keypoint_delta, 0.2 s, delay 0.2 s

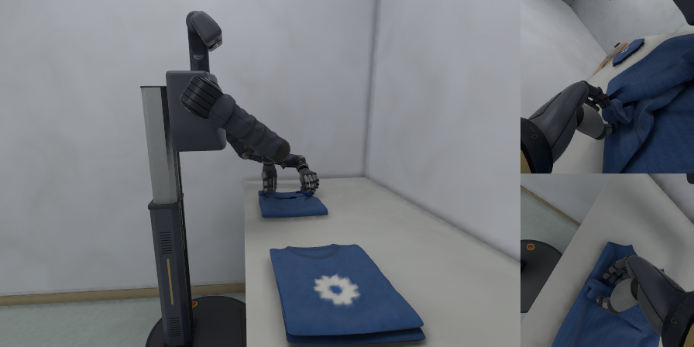R 23 399 1300, -2 88 -48, 4 48 87, 37, tips 15 21 124, 21 72 126, 4 72 125, -12 73 121, -28 75 109. L 232 407 1313, 8 87 -49, -14 50 85, 36, tips 15 -21 124, 21 -72 125, 4 -73 125, -13 -73 121, -28 -75 109. Base. Camera 447, 0 23 97, 100 2 0

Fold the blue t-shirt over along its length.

R499496500502510515501500509t500500500i500500500m500501500r500500500l500500500 L500493503499501505498508511t500500500i500500500m500499500r500500500l500500500 B500500500
